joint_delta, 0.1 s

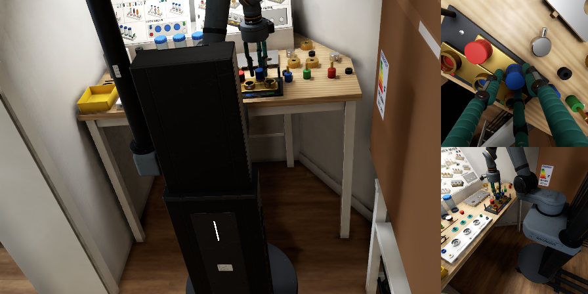R joints 2 17 23 119 -12 43 69, 513 -116 880, 0 -1 -100, 99 -16 0, 42. Torso joints 712. Base. Camera -930 -234 1632, 78 18 -60, 11 -98 -15

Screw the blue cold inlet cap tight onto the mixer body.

R546435496507506499220500
